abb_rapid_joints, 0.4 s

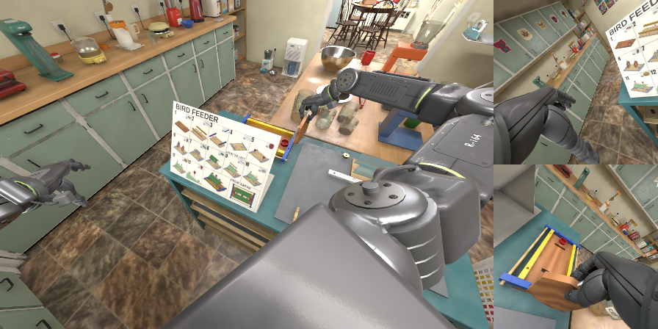R joints 48 99 -61 88 115 -44 -31, 435 -561 185, 0 0 -100, 98 21 0, 7, tips 12 26 105, 20 45 106, 5 47 106, -9 36 47, -18 35 43. L joints 91 62 -94 125 44 -56 63, 532 171 236, 25 -6 -97, -93 25 -26, 81, tips 13 10 103, 18 -89 104, 3 -90 105, -11 -90 102, -24 -88 86. Torso joints 796. Base. Head -35 52. Camera 114 -45 600, 50 -35 -79, -57 -82 0
T_ROB_R: MoveAbsJ [48.2,98.6,-60.9,88.4,114.5,-44.2,-30.7], vmax, fine, tool0;
T_ROB_R: g_MoveTo 7.0;
T_ROB_R: Set_thumb [12.3,26.2,105.0];
T_ROB_R: Set_index [19.9,45.0,105.9];
T_ROB_R: Set_middle [5.4,46.7,105.6];
T_ROB_R: Set_ring [-8.7,36.2,46.9];
T_ROB_R: Set_little [-18.4,35.4,42.7];
T_ROB_L: MoveAbsJ [90.9,61.6,-93.8,124.7,43.6,-56.3,63.4], vmax, fine, tool0;
T_ROB_L: g_MoveTo 80.6;
T_ROB_L: Set_thumb [12.7,10.3,103.3];
T_ROB_L: Set_index [17.7,-89.0,104.3];
T_ROB_L: Set_middle [3.3,-89.5,105.2];
T_ROB_L: Set_ring [-10.5,-90.1,102.1];
T_ROB_L: Set_little [-23.7,-87.9,85.7];
Set_torso [796.4];
Set_base [0.0,0.0,0.0];
Set_head [-35.0,52.0];

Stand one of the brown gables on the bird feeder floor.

T_ROB_R: MoveAbsJ [49.9,89.6,-56.9,82.0,111.4,-50.9,-35.5], vmax, fine, tool0;
T_ROB_R: g_MoveTo 0.0;
T_ROB_R: Set_thumb [15.5,45.5,98.1];
T_ROB_R: Set_index [17.0,33.0,100.9];
T_ROB_R: Set_middle [4.8,39.8,102.3];
T_ROB_R: Set_ring [-9.1,35.6,46.7];
T_ROB_R: Set_little [-18.0,35.4,42.6];
T_ROB_L: MoveAbsJ [90.9,61.7,-93.8,124.8,43.6,-56.3,63.4], vmax, fine, tool0;
Set_base [0.0,-0.2,0.0];
